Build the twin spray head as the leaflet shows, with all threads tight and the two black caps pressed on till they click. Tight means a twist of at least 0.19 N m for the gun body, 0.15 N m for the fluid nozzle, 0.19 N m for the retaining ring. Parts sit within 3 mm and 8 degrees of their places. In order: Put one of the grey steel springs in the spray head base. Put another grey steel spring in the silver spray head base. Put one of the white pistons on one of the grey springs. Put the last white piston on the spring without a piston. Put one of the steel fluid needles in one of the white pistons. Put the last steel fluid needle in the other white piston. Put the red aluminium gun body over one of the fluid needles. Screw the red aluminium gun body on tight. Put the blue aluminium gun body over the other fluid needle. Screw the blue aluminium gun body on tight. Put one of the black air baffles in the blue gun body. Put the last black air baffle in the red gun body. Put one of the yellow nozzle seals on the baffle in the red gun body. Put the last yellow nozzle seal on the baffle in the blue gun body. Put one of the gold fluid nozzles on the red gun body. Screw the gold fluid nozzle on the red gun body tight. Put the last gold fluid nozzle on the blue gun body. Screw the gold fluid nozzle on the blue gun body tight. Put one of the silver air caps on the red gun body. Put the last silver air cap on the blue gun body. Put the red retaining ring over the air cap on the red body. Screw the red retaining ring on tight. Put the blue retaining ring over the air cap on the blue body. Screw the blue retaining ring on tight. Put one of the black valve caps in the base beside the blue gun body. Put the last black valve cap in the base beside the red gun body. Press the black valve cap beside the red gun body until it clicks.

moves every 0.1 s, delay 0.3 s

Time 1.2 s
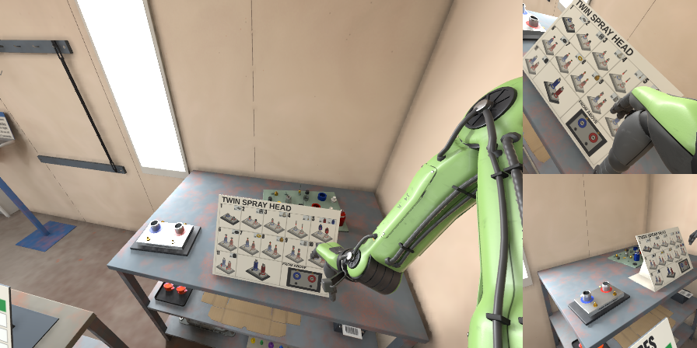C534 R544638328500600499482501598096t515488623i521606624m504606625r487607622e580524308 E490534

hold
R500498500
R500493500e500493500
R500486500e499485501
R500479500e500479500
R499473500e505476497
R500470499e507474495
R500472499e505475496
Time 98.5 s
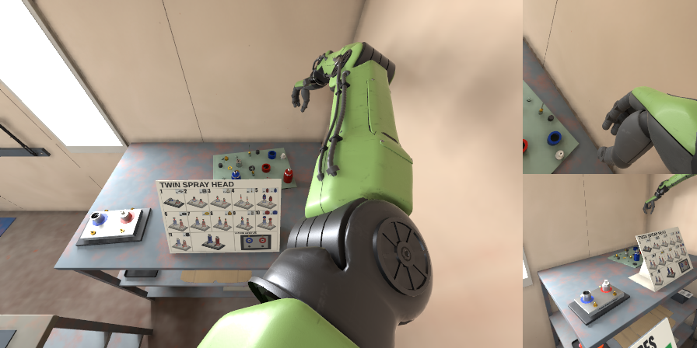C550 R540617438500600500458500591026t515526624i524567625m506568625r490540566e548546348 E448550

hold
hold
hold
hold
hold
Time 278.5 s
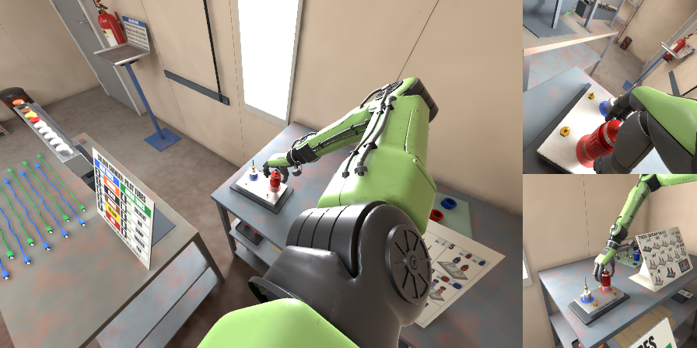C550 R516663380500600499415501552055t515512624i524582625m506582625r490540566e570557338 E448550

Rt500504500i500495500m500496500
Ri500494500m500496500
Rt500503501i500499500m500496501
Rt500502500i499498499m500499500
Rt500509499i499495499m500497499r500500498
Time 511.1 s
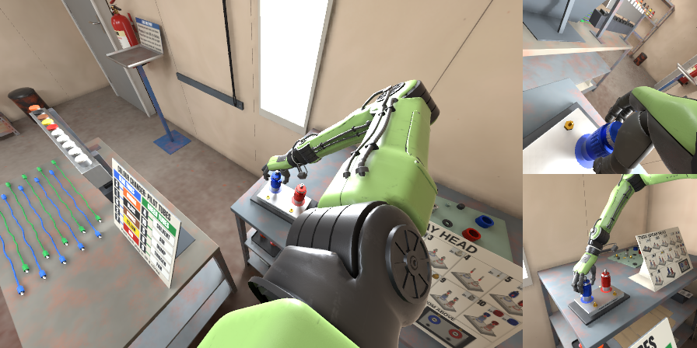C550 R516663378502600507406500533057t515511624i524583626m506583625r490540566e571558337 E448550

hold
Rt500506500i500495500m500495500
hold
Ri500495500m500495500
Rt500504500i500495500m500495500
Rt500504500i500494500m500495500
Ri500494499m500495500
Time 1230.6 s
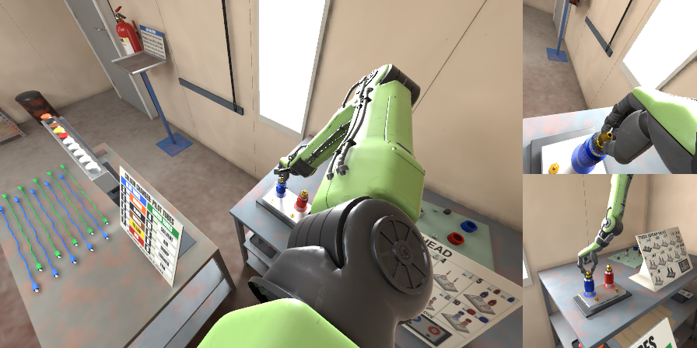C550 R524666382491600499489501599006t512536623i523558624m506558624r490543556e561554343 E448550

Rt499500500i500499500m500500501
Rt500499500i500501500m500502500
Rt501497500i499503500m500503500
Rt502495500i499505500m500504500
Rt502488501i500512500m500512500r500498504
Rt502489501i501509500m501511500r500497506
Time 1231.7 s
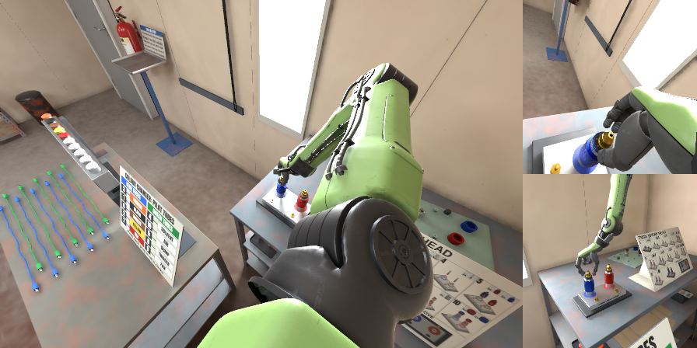C550 R523666382491600498489501599034t514522624i524571625m506572625r490540563e561553343 E448550

hold
hold
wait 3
R500500500500494497500
R499500500501488493500
R499500500501485493500
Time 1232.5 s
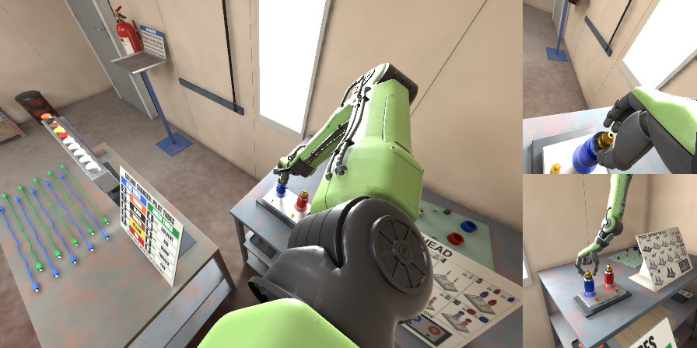C550 R524666382491600498489501599034t514522624i524571625m506572625r490540566e561553343 E448550

R499500500500485495500
R500499500500485499500
R500500500500485503500
R500501500501485502500
R500501500502485499500
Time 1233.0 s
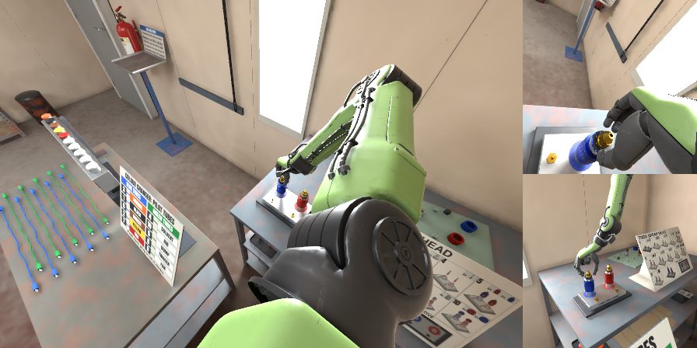C550 R524667382500600498471502596034t514522624i524571625m506572625r490540566e563554342 E448550

R499500500501485497500
R498500500500486498500
R499500500500491499500
hold
hold
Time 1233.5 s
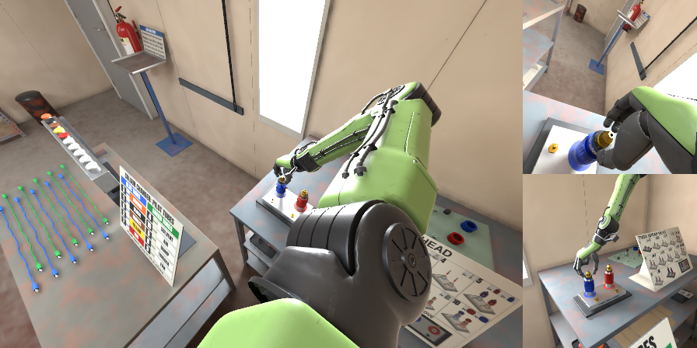C550 R523667383502600499444502583034t514522624i524571625m506572625r490540566e572559337 E448550

hold
R499500499500500500500
hold
Rt501505500i500496500m500496500
hold
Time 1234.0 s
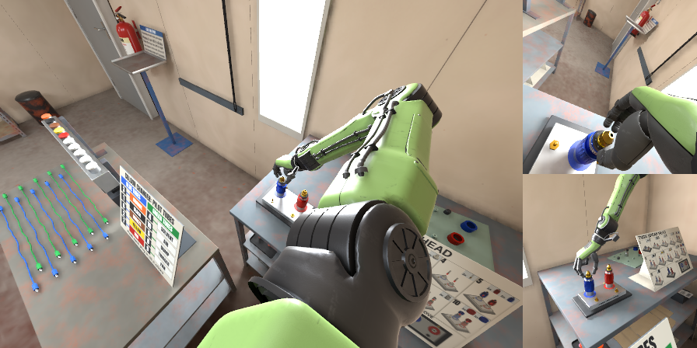C550 R523667383502600499440502580034t514522624i524571625m506572625r490540566e572559336 E448550

Rt501505500m500496500
Rt500504500i500496500m500496500
Rt500504500m500496500
Rt500504500i500496500m500496500
Rt500504500i500496500m500496500
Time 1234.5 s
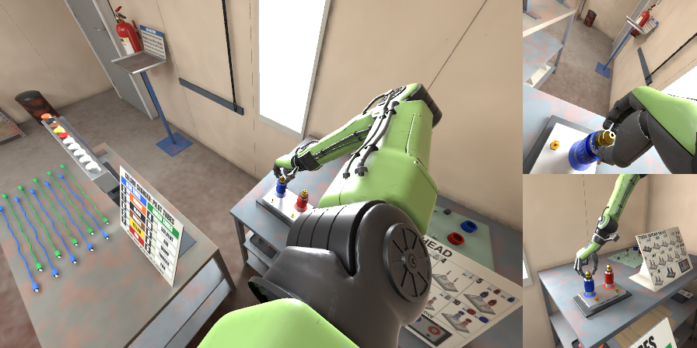C550 R523667382502600499440502580026t515527624i524568625m506568625r490540566e572559336 E448550

Rt500504500i500496500m500496500
Rt500499500i500496500m500496500
Ri500501500m500498500
Rt501509498i499498499m500498499
Rt501517495i499494498m500494497r500500497
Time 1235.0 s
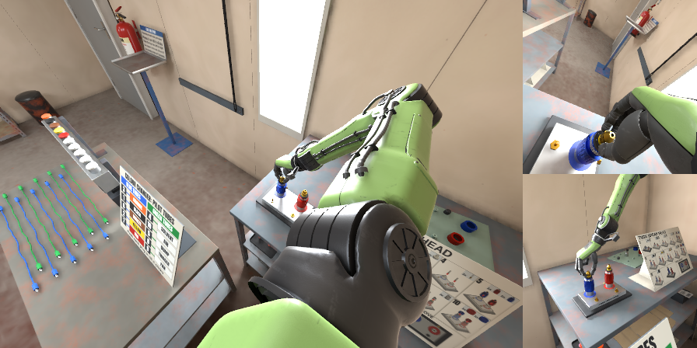C550 R523667382502600499440502580016t515531625i524562625m506562625r490540566e572559336 E448550

Rt502520494i499492498m499493497
R500500500t501514495r500500497
Rt502515494m500493497r500500497
Rt503517494i498493498m500492497
Rt503518493r500500497
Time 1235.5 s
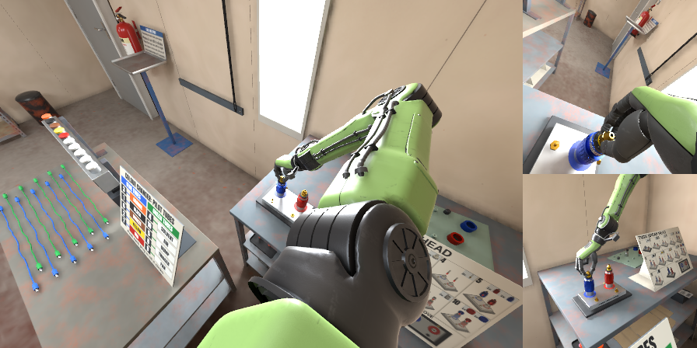C550 R523667383502600499440502580008t514536623i524558624m506560624r490540563e572559337 E448550

Rm500492497r500501497
Rt504519493i498494498m501492497
R499501500500503500500r500501498
R499501500500508501500r500501498
R499500500500512502500t504519493i497492497m500491496
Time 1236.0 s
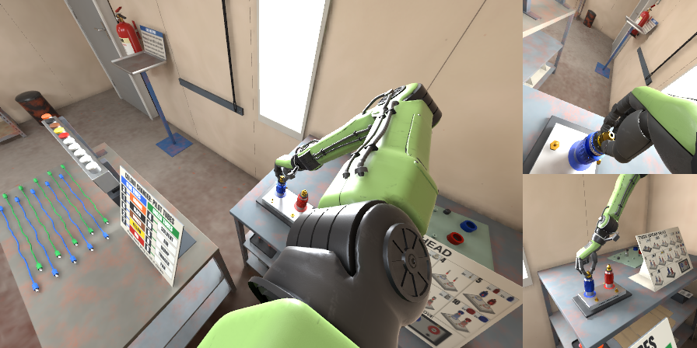C550 R523667383502600499440501580006t513537623i524557624m505559624r490541559e572559337 E448550

R499500500499514503500r500501499
R500500500499512502500t504504500i498500500m501499500r500498509
R499500500499506501500t505511497i499497499m501495498r500498507
Rt506519493i498492497m500492496r500500502
Rt505521492i498490497r500500497
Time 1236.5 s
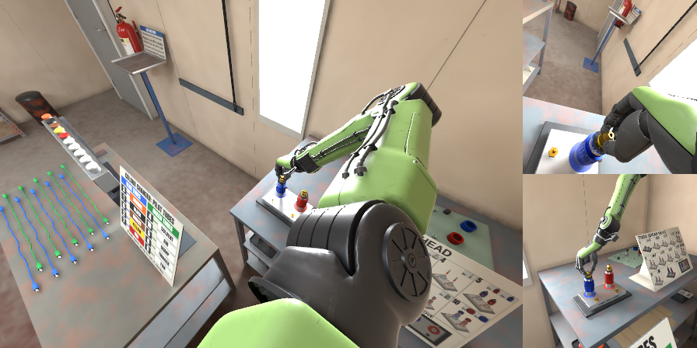C550 R523666383498600499455500589005t511537623i524557624m505559624r490542557e572559337 E448550

Rr500500497
Rt503510497i499496499m500496499r500499500
Rt501498501i500501500m500501501r500500502
Rt501497501i500502500m500503501
Rt501496500i500503499m501504500
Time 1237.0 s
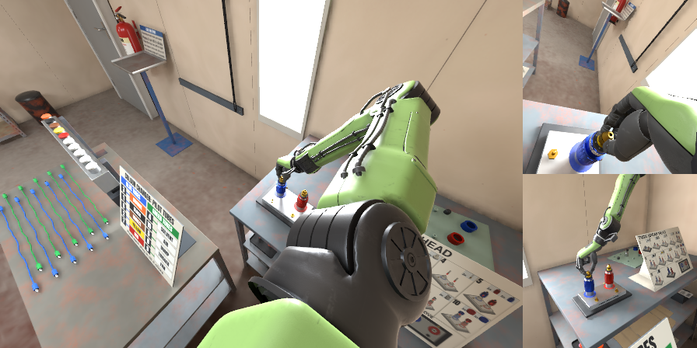C550 R523667383498600498458501591004t511538623i524557625m505557624r490540560e571559337 E448550

Rt502495500i500504500m501506500r500500501
Rt502488500i500511501m500511501r500500502
Rt503488500i500509501m500509501r500500503
Rt502493500r500500503
Rt502498500i500502500
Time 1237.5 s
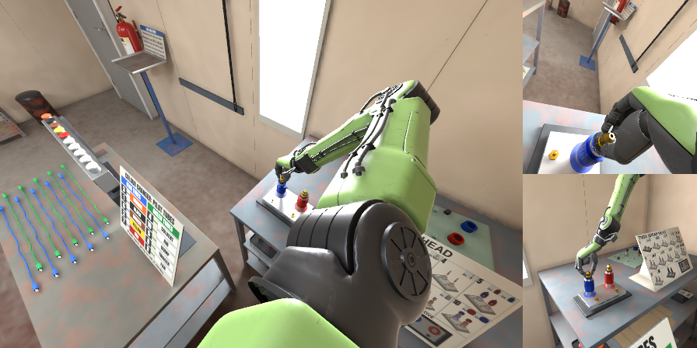C550 R523667382498600498457501590016t512531624i524562625m506563624r490540562e571558337 E448550

hold
R500500501500497500500
R499500501501490499500
R499500501501485498500
R499500500501483498500
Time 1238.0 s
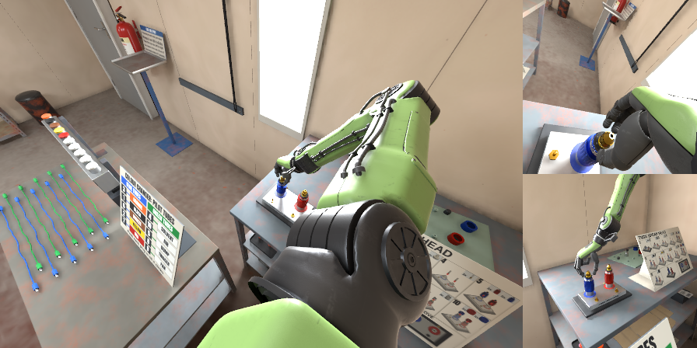C550 R523667382498600498457501590033t515522624i524570625m506571625r490540566e571558337 E448550

R499500500501487499500
R499500500500493500500
hold
hold
hold
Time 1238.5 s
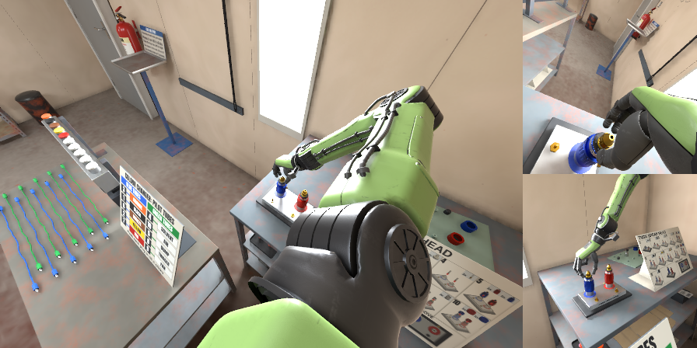C550 R523667383500600499437501578033t515522624i524570625m506571625r490540566e573560336 E448550

hold
Rt500505500i500496500m500496500
Ri500495500m500495500
Rt500505500i500495500m500495500
Rt500504500i500495500m500495500
Rt500504500i500495500m500495500
Rt500499500i500495500m500495500
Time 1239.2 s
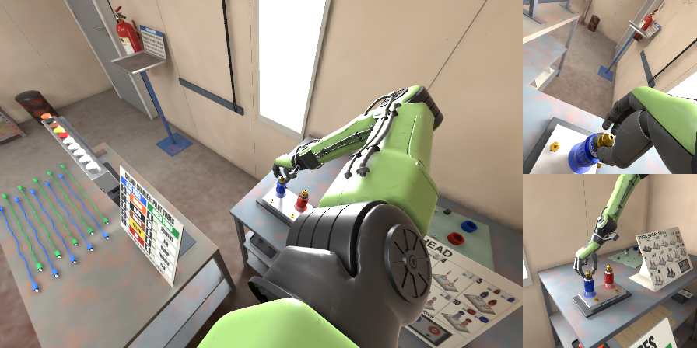C550 R523667383500600499437501578025t515526624i524566625m506567625r490540566e573560336 E448550

R500500500t500499500i500494500m500495500
Ri500494500m500495500
Ri499494500m500495500
Rt500503499i499498499m500499499
Rt501508498i499497498m500498498r500500499
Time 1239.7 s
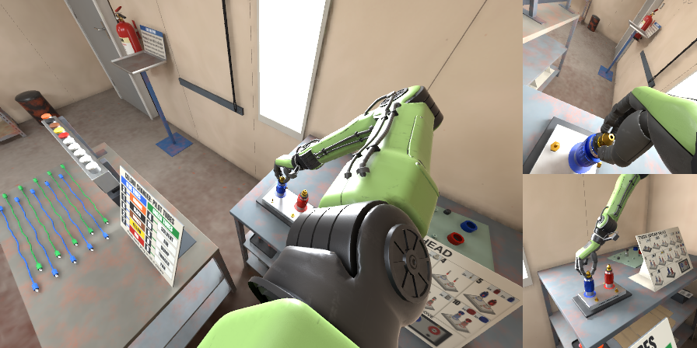C550 R523667383500600499437501578017t515527625i524559626m506559626r490540566e573560336 E448550

Rt501511498i499496498m500497498r500500497
Rt501509498
Ri499495498m500495498r500500497
Rt500506498m500496498r500500497
Rt500505499i499496499
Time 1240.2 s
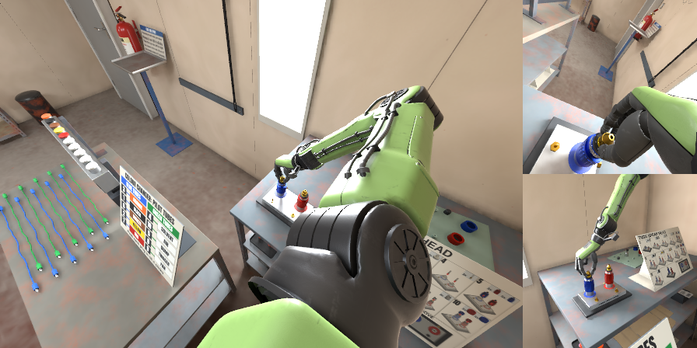C550 R523667383500600499437501578013t515529624i524558626m506558625r490540564e573560336 E448550

Rm500497499r500500497
Rr500501498
Rt501506499
hold
hold
hold
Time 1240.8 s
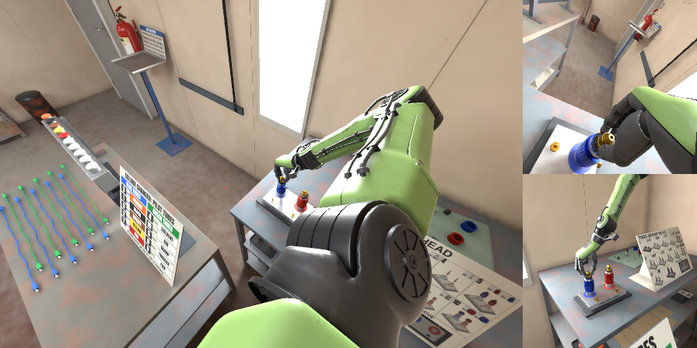C550 R523667383500600499437501578014t515529624i524558626m506558625r490541559e573560336 E448550

Rt501507498i499495498m500496498r500501500
R500500499500501500500t501512497i498493497m500494497r500501499
R500500499500506500500t501514496m499493497
R500499499500512501500r500501498
R501499500499515502500i499493498
R501499500499515503500t503513497
R501499501499510502500t504514496i498492497m500492496
Rt505516495i498492497m500491496
Rt505514496i498493497m500492496r500500499
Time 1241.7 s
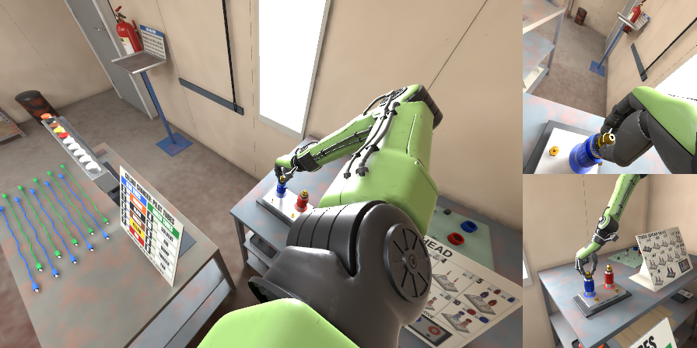C550 R523667383498600498448501586013t513530624i524557625m506559625r490543557e573560336 E448550

Rt505516495i498492497m500491496
Rt505522493i497489496m499489495
Rt505529489i497485494m499485493
Rt505529488m499485492
R500500500t502528488i497486494m500487493
hold
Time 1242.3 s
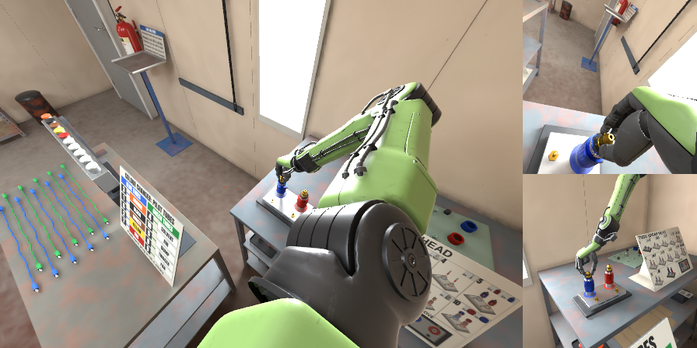C550 R523667383496600498456501590013t514530624i524557625m506558625r490543556e572559337 E448550

Rt500521491m501484491
Rm501485491
Rm502485491
Rt501521491i496489495
Rt501520491m502485491
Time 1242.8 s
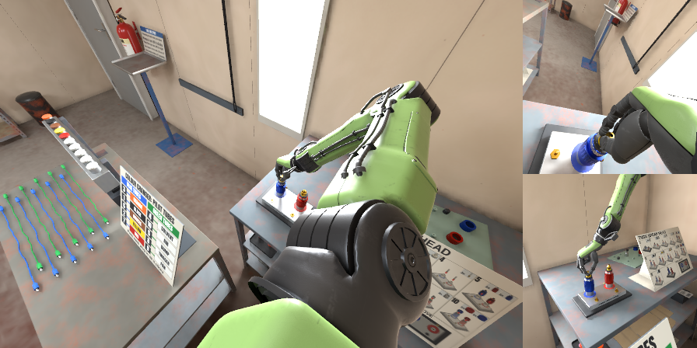C550 R523666383496600497456501590000t518540621i525553624m503557626r490543555e571559338 E448550

R498504506499500500500t500511496i496494497m501483491r500499502 B500500500
R498504505t500500502i499504501m501489494r500499505 B500500500
Rt500493505i500510503m502495497r500498509
Rt501491505i501512503r500498508
Rt501489506i501513504m503493496r500499505
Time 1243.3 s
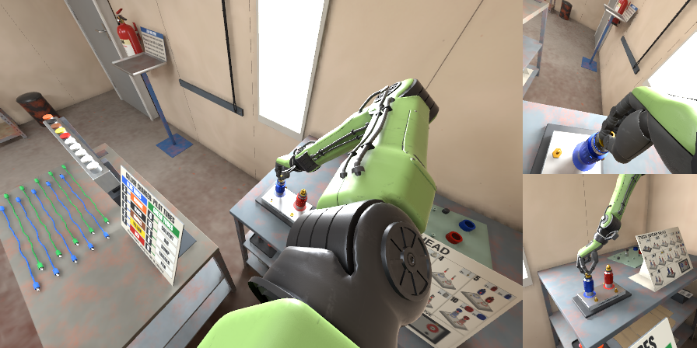C550 R522665384497600497456501590000t515543620i524547622m504563628r490543556e570558340 E448550

Rt502477505i500522503m502499495
Rt502464505i500530503m503509495r500500501
Rt503458504i500535502m503510494
Rt504454505i500540503m505511496
R501501509t500495499i499543503m506508498
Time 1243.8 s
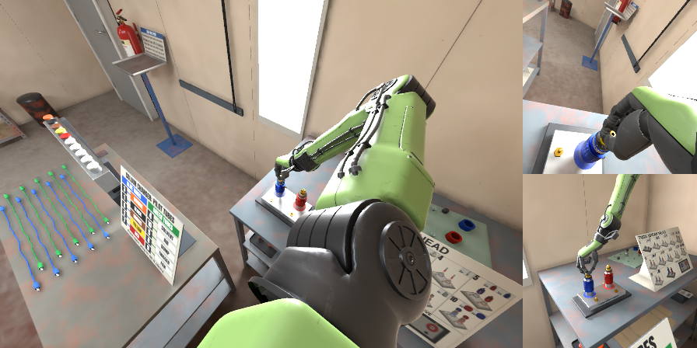C550 R522665384497600496456502590000t514545620i523551622m503566628r490540566e568557342 E448550

Rt498510500i499505501m501501502
R502499498t498514500i500488502m499498503
Ri500484502
R500499498i501490500
hold
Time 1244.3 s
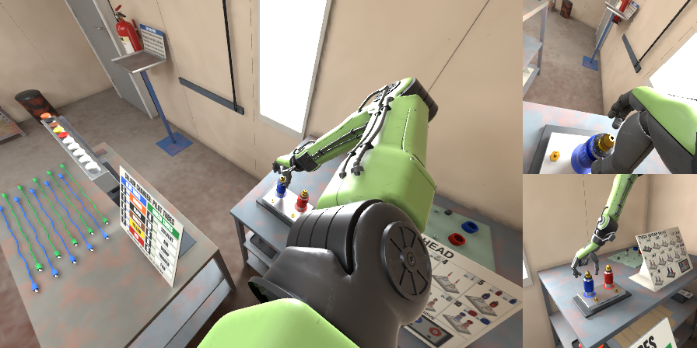C551 R523667382496600496456502590059t516511624i523592623m508577623r490540566e570558337 E448550

Rt500501500
hold
R499498499
hold
hold
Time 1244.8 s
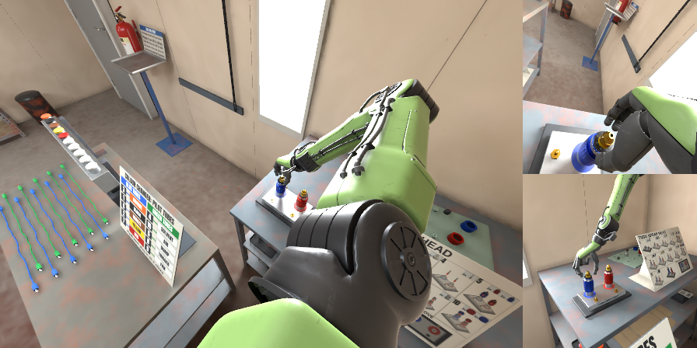C550 R523667382496600496456502590042t515518625i524575625m507575625r490540566e571558337 E448550

hold
R500500500501494498500t500501500i500499500m500499500
R500500499502488497500t501505499i500498500m500498500r500500499
R500500498502485497500t500501500i500499500m500499500r499500500
R500500498503485497500r499500500
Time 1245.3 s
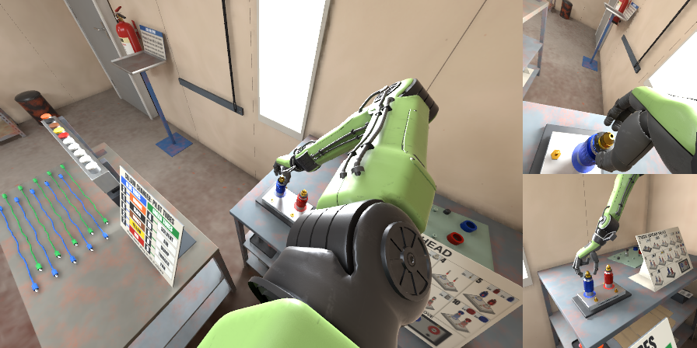C550 R523666383496600496456502590041t515519625i524575625m507575625r490540566e570558338 E448550

R500500499503485497500r500500501
R499500500503485497500r501500500
R499500500504485497500
R500500500504486497500t500504500i500497500m500496500
R500500499504485497500i500499500m500499500
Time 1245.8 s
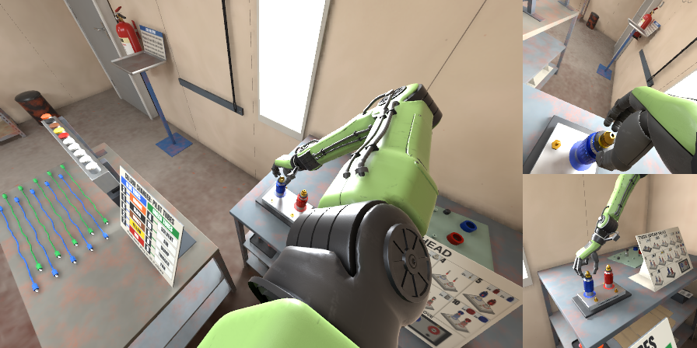C550 R523667382502600500436501576039t515520624i524574625m507574625r489540566e572560336 E448550

R499499499504485498500t501510498i500496499m500496499r500500498
R498499500505485498500t500502500i500499500m500499500r499500500
R499499501505487498500t500507499i500496500m500496500r500500499
R500500500503492499500t499496501i500499501m500500501r500500501
R500500500
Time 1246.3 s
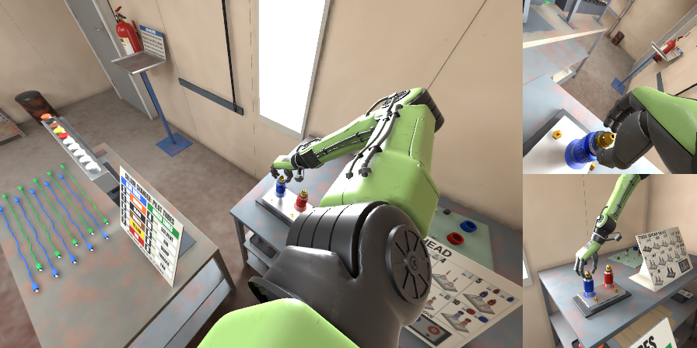C550 R522666383506599508417500556031t515525624i524572625m507571625r490540565e574561335 E448550

R499500500500499500500
hold
hold
hold
Rt501505500i500495500m500496500
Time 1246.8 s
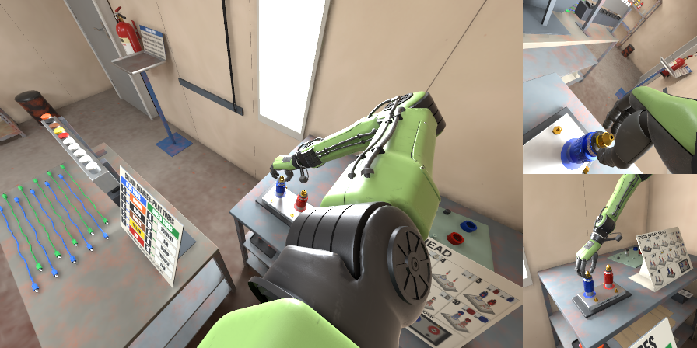C550 R522666383506599514411499545030t514524624i524570626m507570625r490540566e575562334 E448550

Rt501506500i500494500m500495500
Ri500494500m500495500
Rt500505500i500494500m500495500
Rt500499500i500494500m500495500
Rt500499500i500494500m500495500
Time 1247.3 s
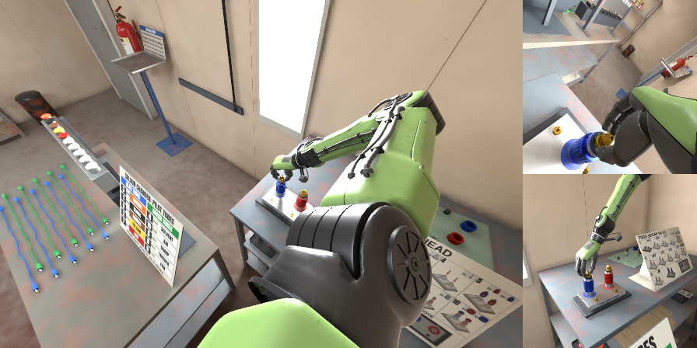C550 R522666383506599514411499545022t515528625i524565626m507566625r490540566e575562335 E448550

Ri500494500m500494500
Ri500499500m500494500
Rm500497500
Rt500507498i499496498m500499498
Rt500509498i499494498m499498498r500500497
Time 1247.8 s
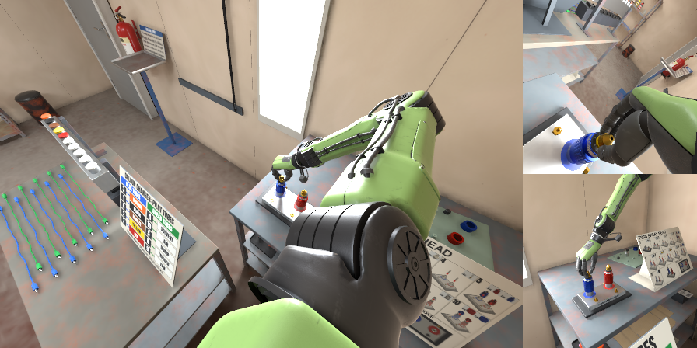C550 R522666383506599514411499545016t515527625i524558626m507558626r490540566e575562335 E448550

hold
Rr500500497
Rm500497499r500500497
hold
R500500500500502501500t501509498i499494498m500496498r500501497
R500501500498514503500t501513496i498491497m500494497
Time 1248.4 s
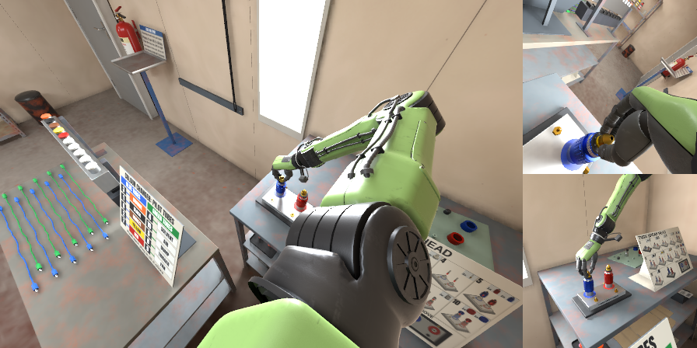C550 R522666383506599514411499545013t515529624i524557626m506558625r490540562e575562334 E448550

R501501500496526505500t501516496m500493497r500501498
R501501501496532508500i498491497r500501498
R502501501496533509500t504517495i498491497m499492497r500501498
R503500501497534510500t507519494i498491497m499491496r500501498
R504500501498532510500t509519494m499490495
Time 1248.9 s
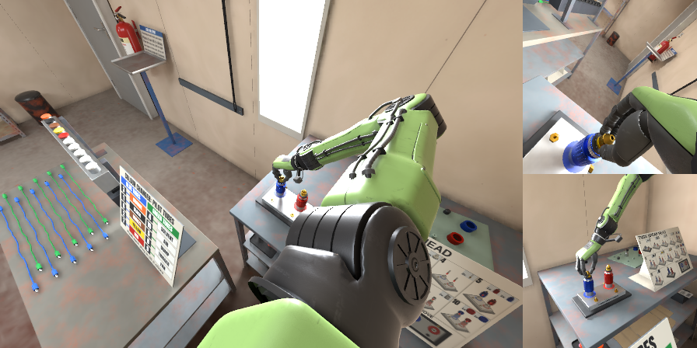C550 R522667383504600509424497565012t512530624i524556625m506558625r490541559e576563334 E448550

R502500501499520506500
Ri497490496
R500500501500501500500
Rt510517495
Rt508513497i497492497m500492497
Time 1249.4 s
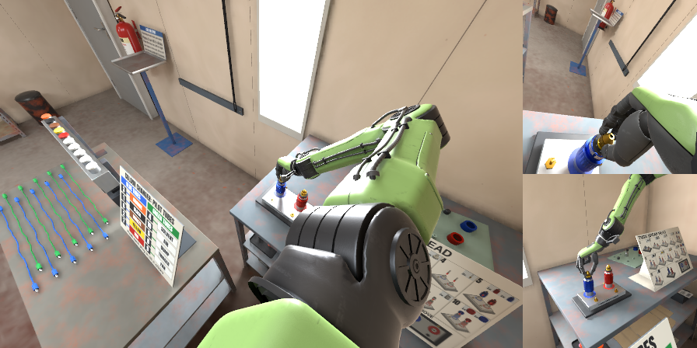C550 R523666383493600505464492593010t510531623i525556626m506558625r490543556e578566331 E448550

Rt503505499i499497499m500497499
Rt500499500i500501500m500501500
R501500500t500498500i500502500m500502500
Rt501497500i500504500m500503500
Rt501496500i500504500m500504500
Rt503492500i500514499m500509500r500499504
Rt503495501i499511500m500508500r500499505
Rt503499501i498507500r500499505
